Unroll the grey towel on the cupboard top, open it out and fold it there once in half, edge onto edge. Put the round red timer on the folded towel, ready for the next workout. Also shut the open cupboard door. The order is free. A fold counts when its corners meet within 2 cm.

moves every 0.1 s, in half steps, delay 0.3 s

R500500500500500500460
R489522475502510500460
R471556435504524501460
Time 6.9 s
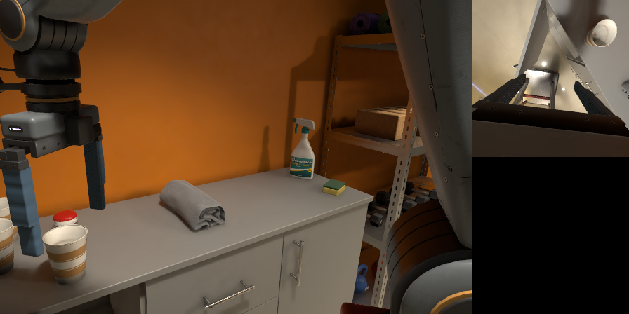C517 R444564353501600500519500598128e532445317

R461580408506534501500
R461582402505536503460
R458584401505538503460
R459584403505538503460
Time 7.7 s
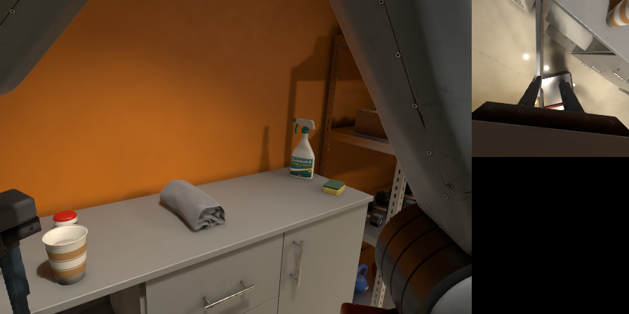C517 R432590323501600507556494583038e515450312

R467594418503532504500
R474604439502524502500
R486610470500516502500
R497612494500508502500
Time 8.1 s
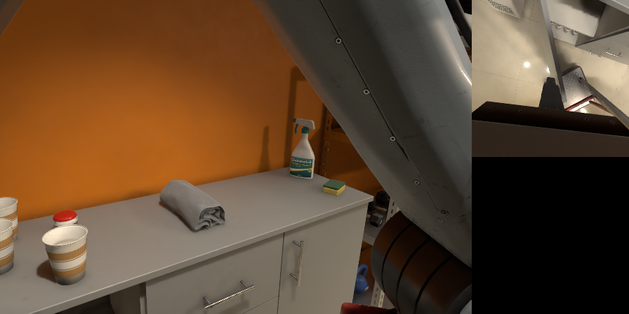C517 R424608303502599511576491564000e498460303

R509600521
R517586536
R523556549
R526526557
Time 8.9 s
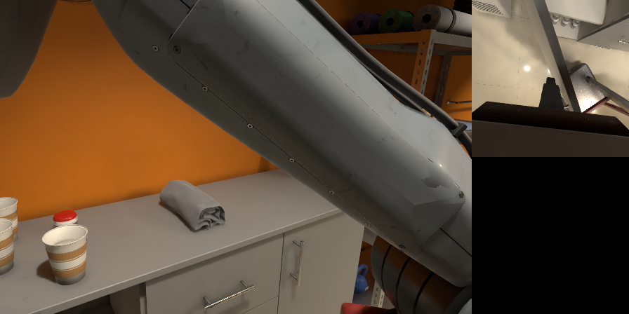C517 R427642309502599512582491556000e477479302

R529498607515498504500
R521500612515500504500
R511500614515500504500
R503498615517498504500
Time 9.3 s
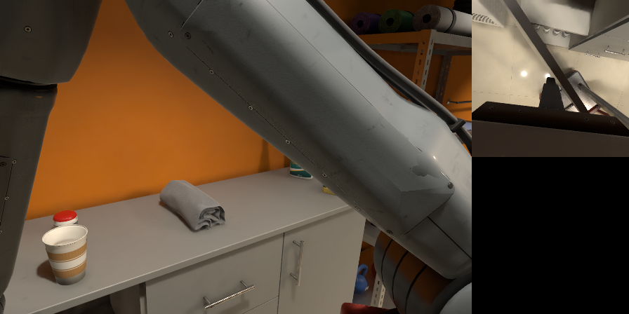C517 R434642329499598519582490557000e479476311

R493498612517498504500
R485498613515498504500
R477498612515498504500
R471498611515500504500
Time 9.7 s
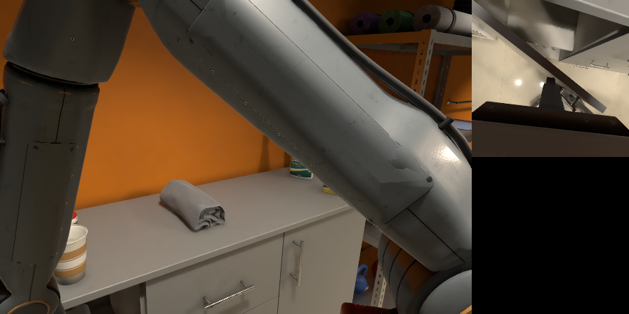C517 R436642353496596528581487556000e480476322

R468498593512500502500
R473498570510500503500
R478496547
R483498537
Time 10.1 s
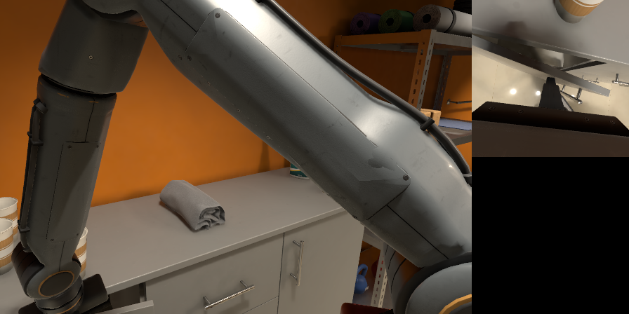C517 R432642376493593537581484556000e480480333

R484498528
R483498526
R489498520
R495500509
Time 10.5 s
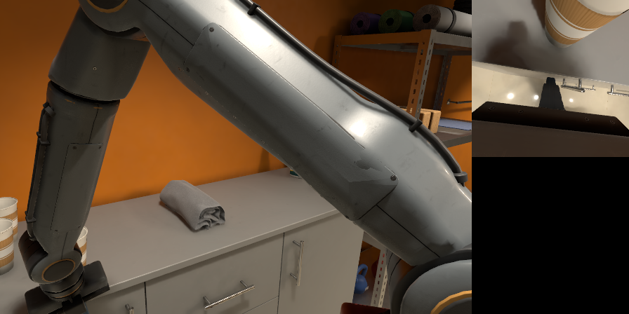C517 R427642386492591540582483555000e479483338

hold
hold
R518470483
R541434462500504502540
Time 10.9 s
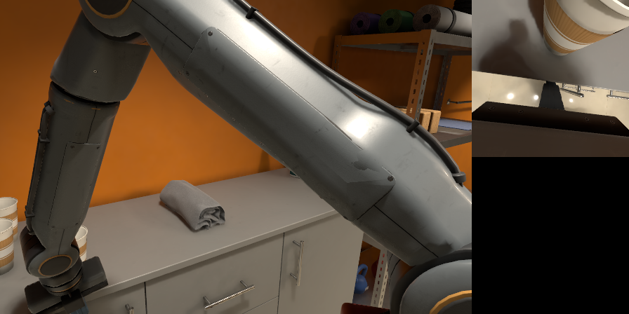C517 R426641389492592539581483555000e479484340

R552402465492518503540
R549390487484532504540
R547382502480540505540
R543376506478544505540
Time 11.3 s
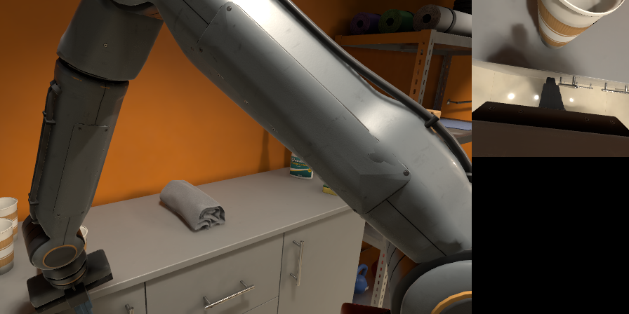C517 R431632384493592539583484553000e484477337

R542378508478546505540
R540378513479548507540
R541386533479556509540
R542400557479568509534
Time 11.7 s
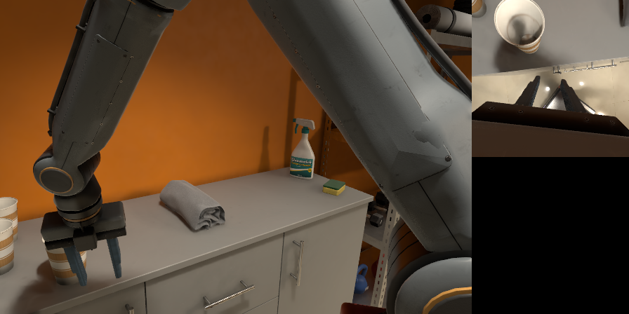C517 R440606385498596528596494528064e502461333

R538426586481578507500
R535450606485584506500
R531470621489588506500
R531476625493588507500
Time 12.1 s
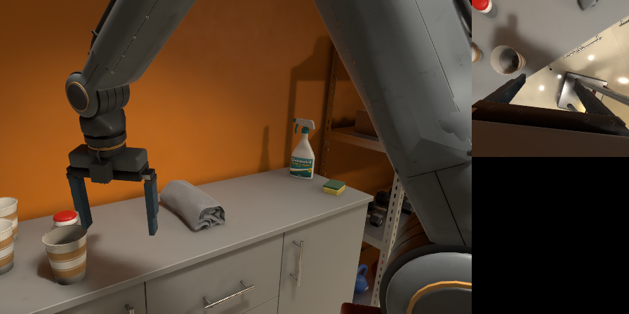C517 R449584394501599514599502483128e518452333

R527480627493588505500
R529482625495586505500
R527488625497586505500
R529494627499588504500
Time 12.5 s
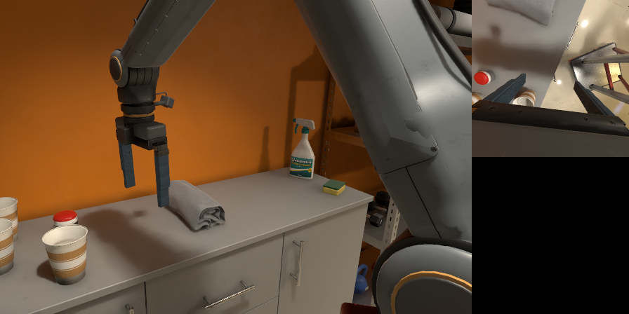C517 R456577420502600504568502427128e519457346

R527502627500588502500
R527506625500586502500
R527510627502586502500
R528510619502582500500
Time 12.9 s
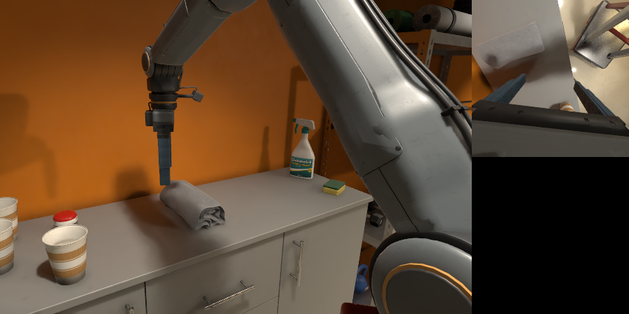C517 R462575447500600499509499400128e517466362

R516506573502552500500
R506502527
hold
hold
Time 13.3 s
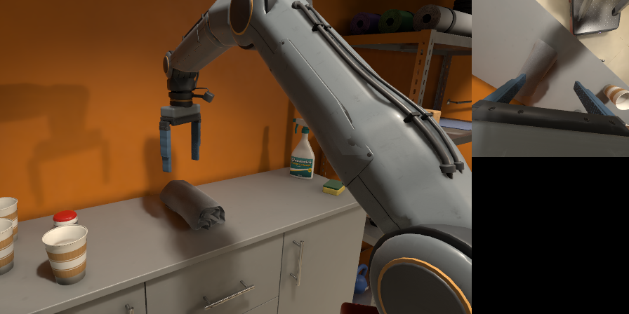C517 R467577472500600499450499413128e516483380

hold
hold
R498500498
R498498498
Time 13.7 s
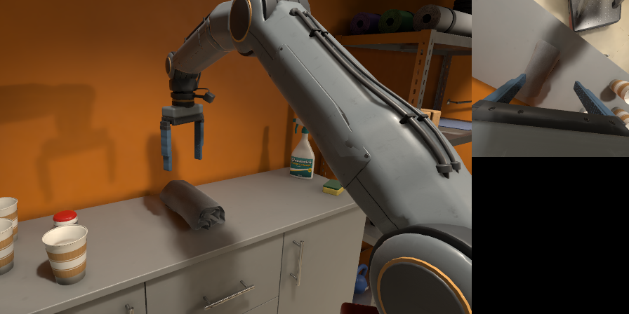C517 R467577474500600500447500415128e516485382

hold
hold
hold
R510504545500532500500
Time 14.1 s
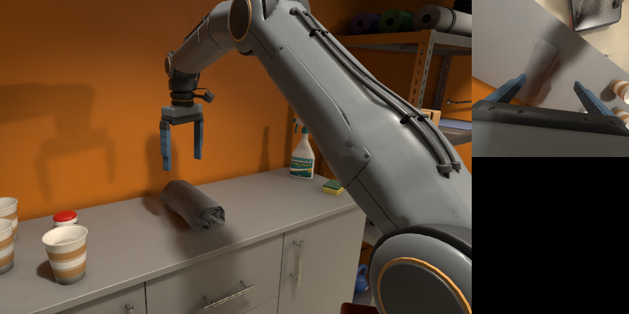C517 R467576474500600500448500415128e516485382

R518506588500562500500
R519510582500554500500
R509504537500526500500
hold
hold
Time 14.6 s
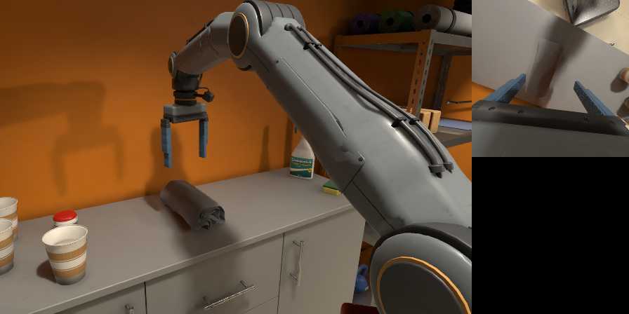C517 R469577483500600500430500428128e516494388

hold
hold
hold
R502500500
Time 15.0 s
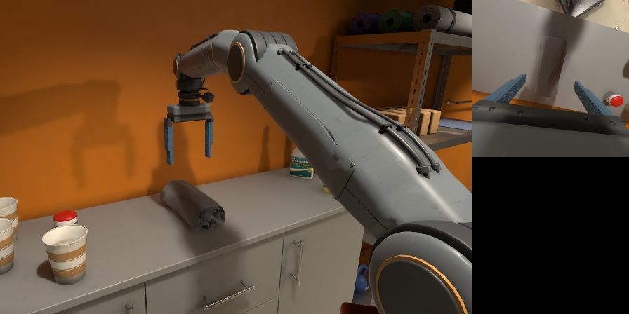C517 R470578487500600500423500437128e516501392

hold
hold
hold
R498546500
R498592500
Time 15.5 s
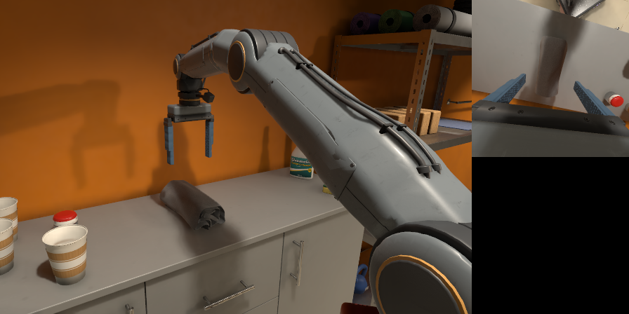C517 R470578487500600500423500437128e516501392

R498616500
R500606500
R500598500
R500586500
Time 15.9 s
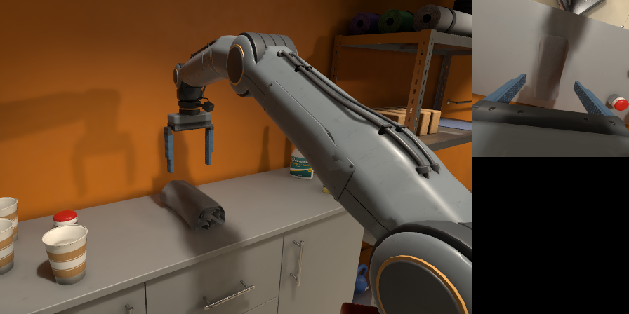C517 R470588487500600500423500437128e515503393

R500580500
R498574500
R500546500
R500516500
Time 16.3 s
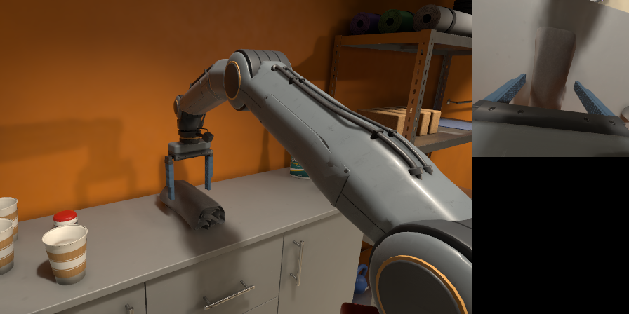C517 R470609487500600500423500437128e514510396

hold
R500498500500500500497
hold
hold
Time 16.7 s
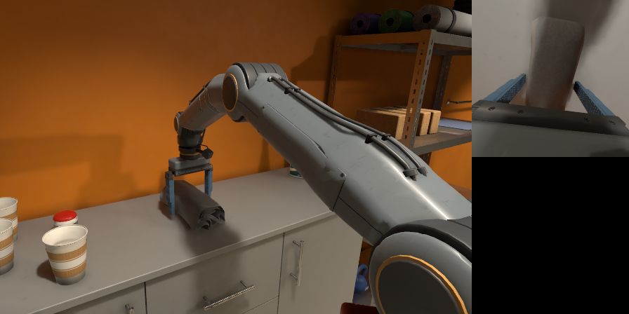C517 R470619487500600500423500437128e513514397

hold
R500500500500500500497
hold
R500500500500500500497
hold
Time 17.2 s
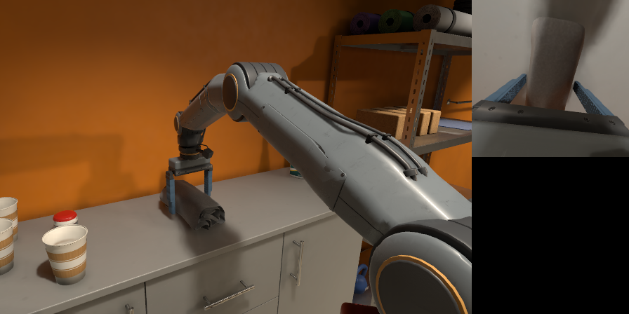C517 R470619487500600500423500437125e513514397

R500500500500500500497
hold
R500500500500500500497
hold
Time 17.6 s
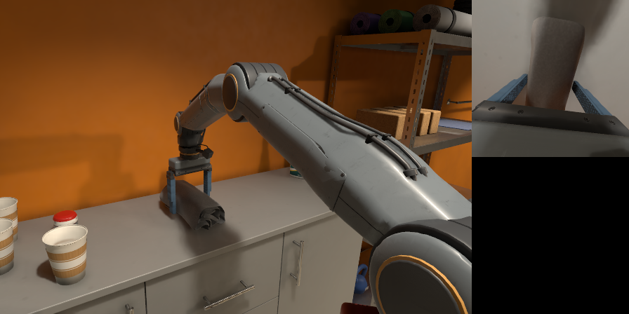C517 R470619487500600500423500437119e513514397

R500498500500500500497
hold
R500500500500500500497
hold
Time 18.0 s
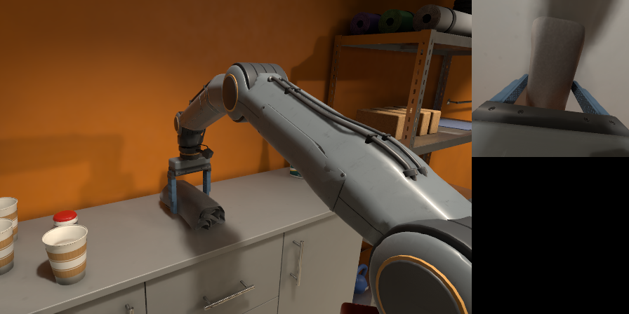C517 R470619488500600500423500437113e513514397

R500500498500500500497
hold
R500498500500500500497
R500500500
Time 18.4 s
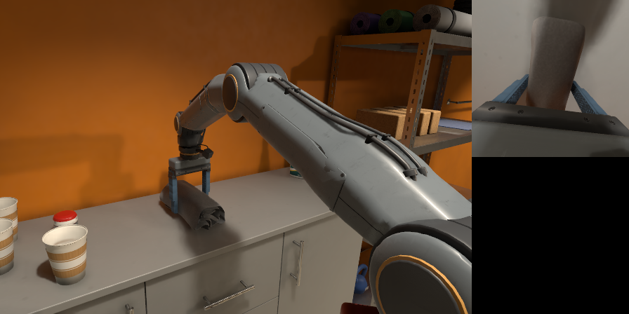C517 R470619488500600500423500437107e513514397

R500500500500500500497
hold
R500500500500500500497
hold
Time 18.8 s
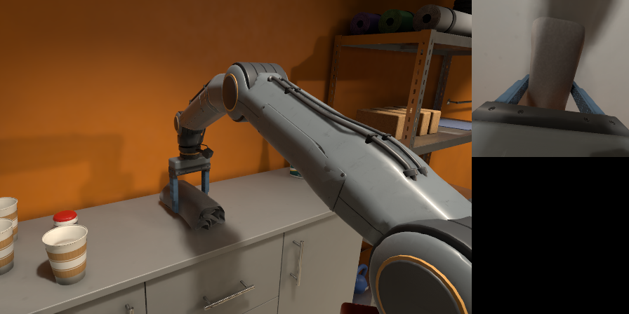C517 R470619487500600500423500437101e513514397

R500500500500500500497
hold
R500500500500500500497
hold
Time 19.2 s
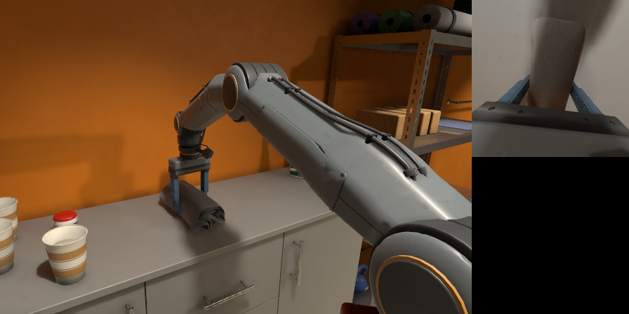C517 R470619487500600500423500437095e513514397

R500500500500500500497
hold
R500500500500500500497
hold
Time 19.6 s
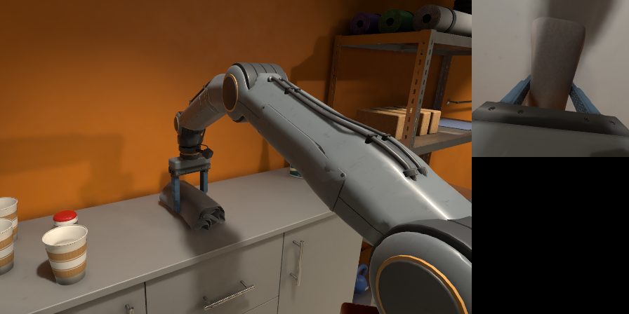C517 R470619487500600500423500437090e513514397

R500498498500500500497
hold
R500500500500500500497
hold
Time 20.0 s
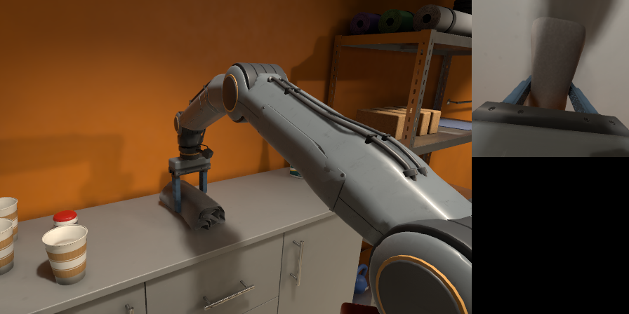C517 R470619488500600500423500437084e513514397

R500500500500500500497
hold
R500500500500500500497
hold
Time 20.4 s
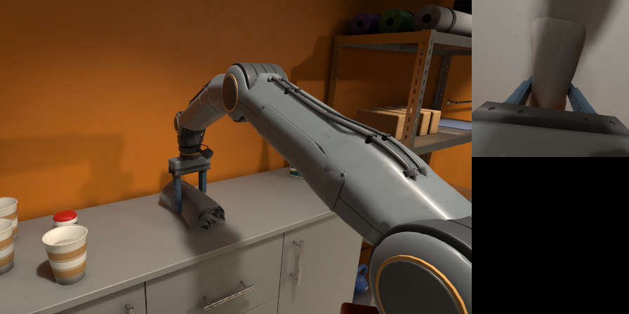C517 R470619487500600500423500437079e513514397

R500500500500500500497
hold
hold
hold
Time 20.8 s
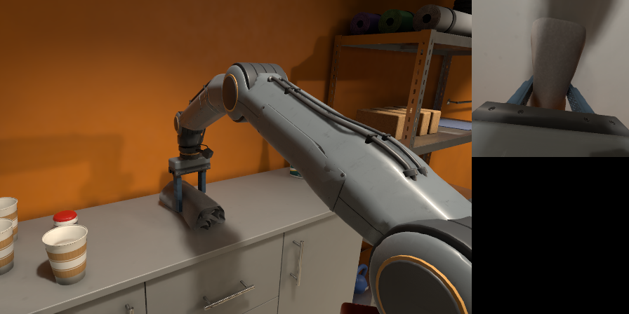C517 R470619487500600500423500437074e513514397

R515460504502486500500
R536422509502470498500
R563424518501448496497
R584458523499428492496
R598480523497418490509
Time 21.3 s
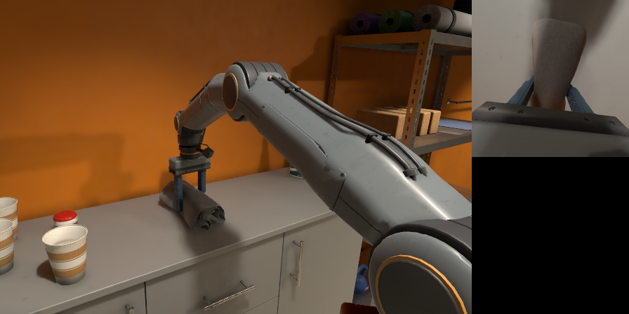C517 R471617488500600500425500434072e514512397

R600490525497416490500
R601500527499416490497
R600500525499416490500
R600500525499414490497
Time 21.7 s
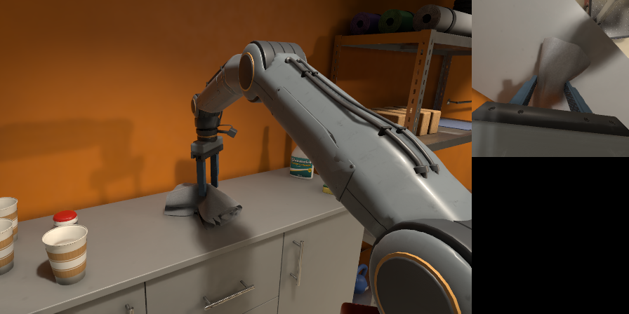C517 R488605492504600501465502406068e522505397

R601498527499414490500
R597498529496416488500
R593500534494416487496
R592500536492416487500
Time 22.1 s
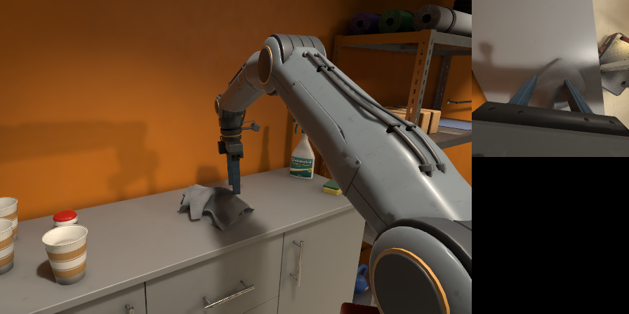C517 R509605498508600504527502404070e530501398

R590500538492416487500
R588498540492416485500
R586500541492418483497
R558498528494442489500
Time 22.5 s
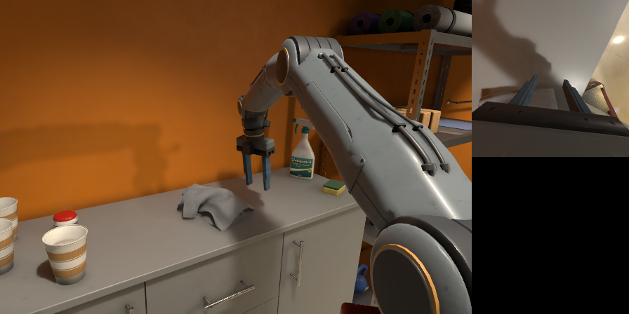C517 R529605505513599507578494438067e539503401

R524500511497476494497
R502498502500496498500
R500500500500502500497
R500498500
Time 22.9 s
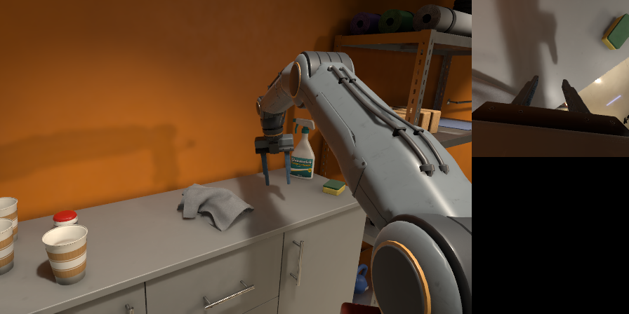C517 R546605513517598509598484489063e546508404

R498500500500500500497
hold
R500500500500500500497
hold
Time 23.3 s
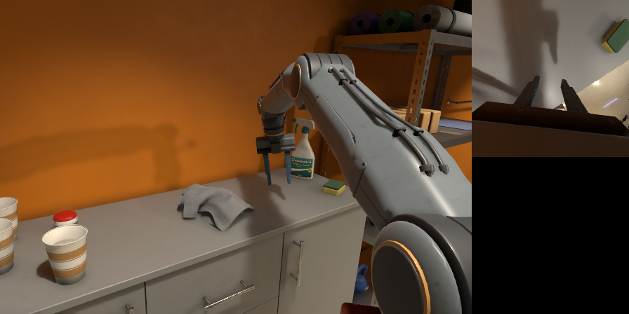C517 R547605513517598509598484491057e546509405

R500500500500500500497
hold
R500500500500500500497
hold
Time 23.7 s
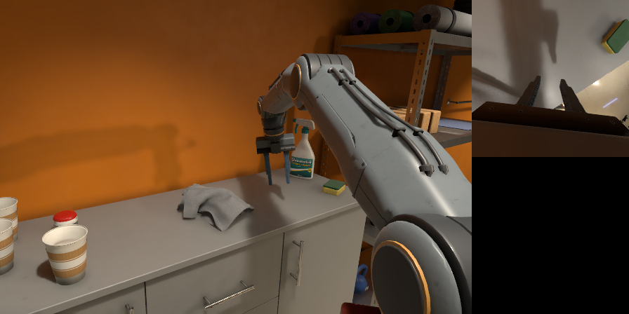C517 R547605513517598509598484491051e546509405

R500500500500500500497
hold
R500500498500500500497
hold
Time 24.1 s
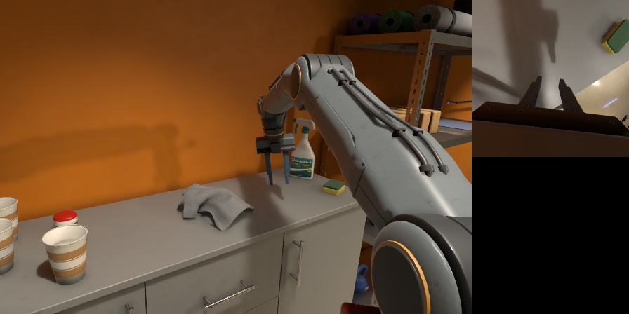C517 R547605513517598509598484491045e546509405

R500498500500500500497
hold
R500500500500500500497
hold
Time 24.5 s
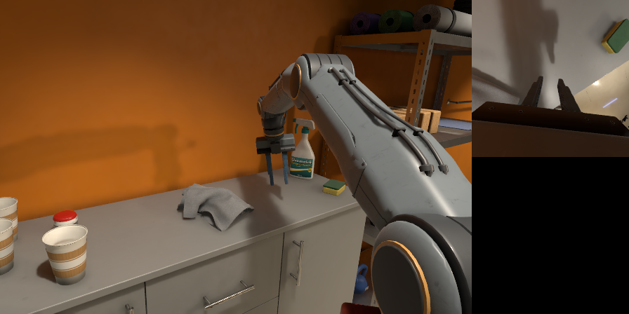C517 R547605513517598509598484491039e546509405

R500500500500500500497
hold
R500500500500500500497
hold
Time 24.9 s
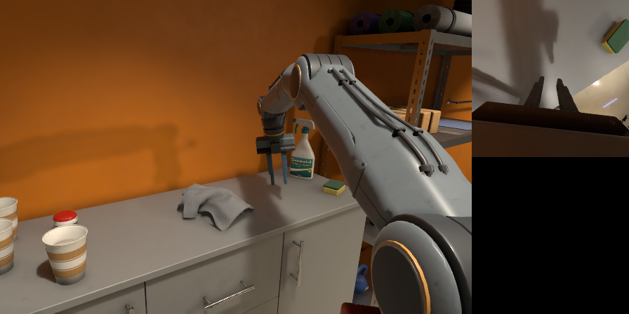C517 R547605513517598509598484491033e546509405

R500500498500500500497
hold
R500498500500500500497
hold
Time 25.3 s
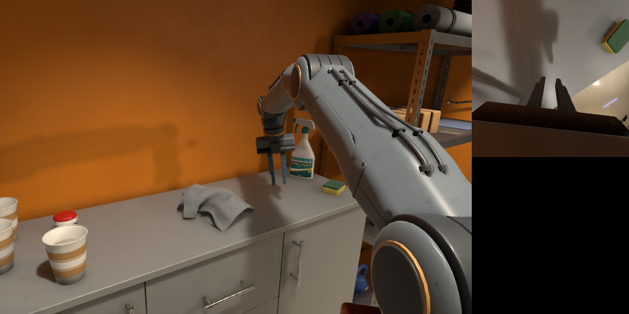C517 R547605513517598509598484491027e546509405

R500500500500500500497
hold
R500500500500500500497
hold
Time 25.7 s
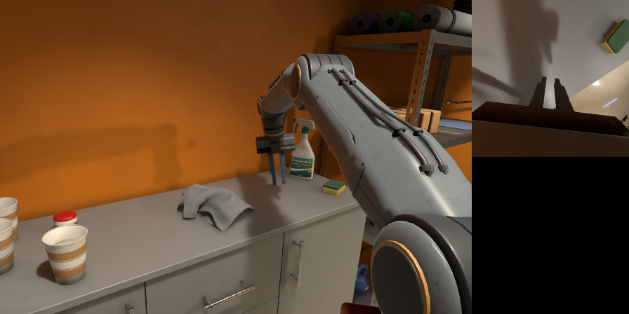C517 R547605513517598509598484491021e546509405

R500500500500500500497
hold
R500500500500500500497
hold
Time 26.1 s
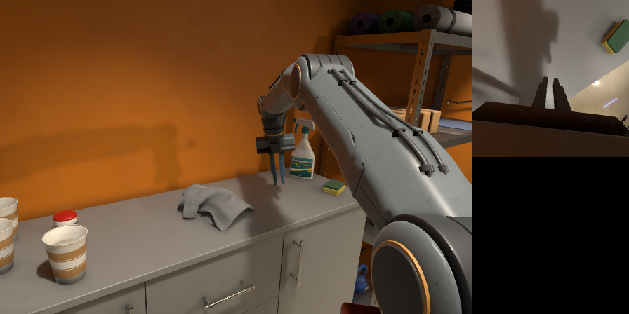C517 R547605513517598509598484491015e546509405

R500498500500500500497
hold
R495488497498496500540
R483450490493484505540
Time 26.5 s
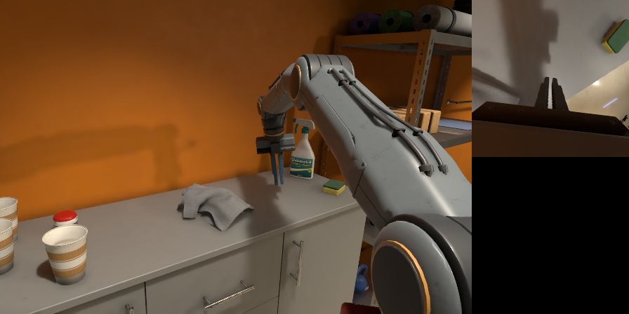C517 R547605513517598509598484491008e546509405

R465410483487470508540
R448398475487462510540
R429416465487456510540
R410438460489452508526
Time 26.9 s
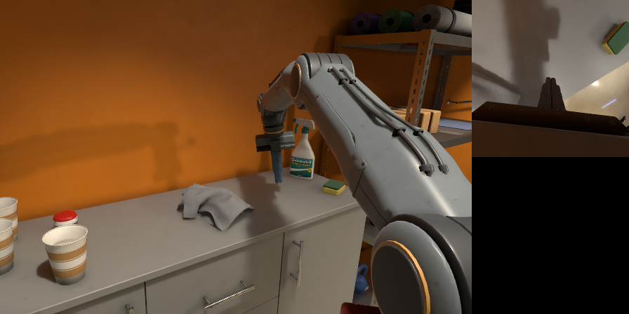C517 R545601512515599508599485497001e546508404

R397462457493452505500
R391478454495452505500
R391482454495452505500
R391484454495452505500
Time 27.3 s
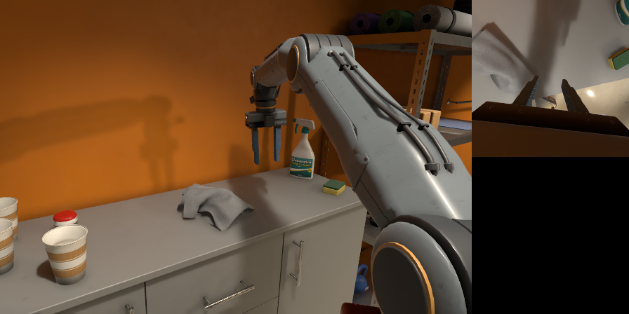C517 R531582506508600503595492529061e542500400

R391484452497454505500
R389482453497454506500
R402486459497458506500
R444492475498474502500
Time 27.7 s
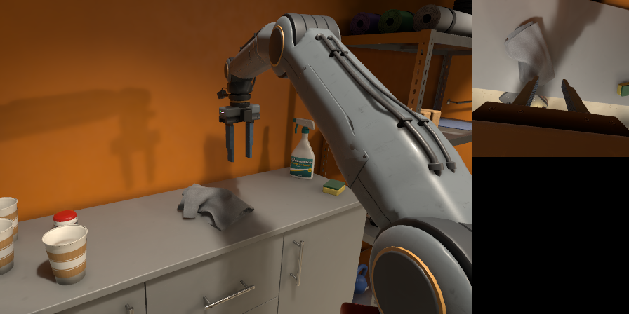C517 R507578496504600501579496561060e532493394

R481498491
hold
R500500500
R502500502500510502540
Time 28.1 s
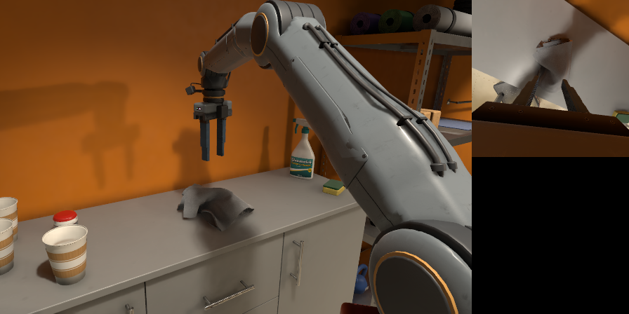C517 R488575488501600500558499581060e525490389

R505504505500542502540
R505506507500574500540
R505508509500590500540
R505508509500592502540
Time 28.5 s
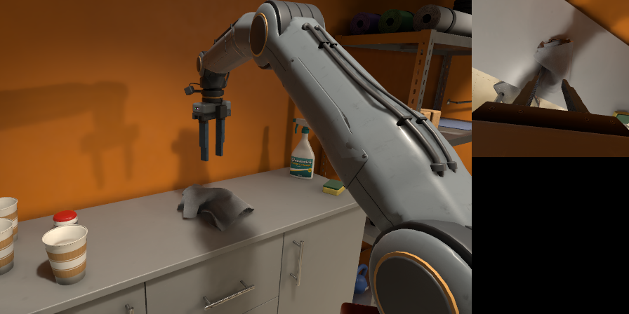C517 R488575488500600500560500580060e525490390

R507508509500592502527
R505510509500592500500
R505510509500592500500
R505508509500592502500
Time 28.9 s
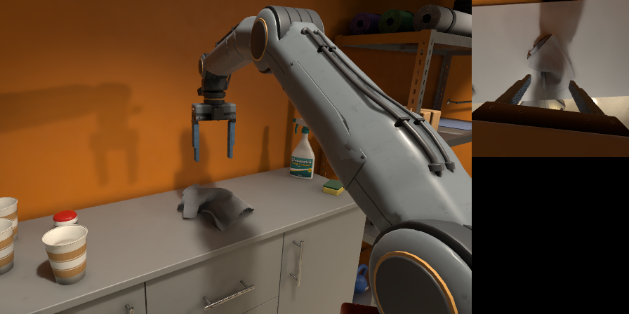C517 R489577490500600500595500531101e525492391

R507506509500590502500
R505510509500592500500
R505512509500592500500
R505508509500592502500
